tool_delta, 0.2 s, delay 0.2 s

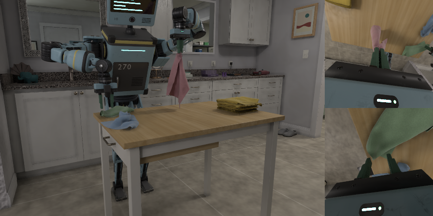R -298 196 1141, 0 100 0, 89 0 45, 44. L 105 -94 1319, 0 100 0, -89 0 -46, 3. Base. Camera 1017, 0 18 98, 100 1 0

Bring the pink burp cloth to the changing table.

R499517447500500500499 L500500500500500500501 B500500500
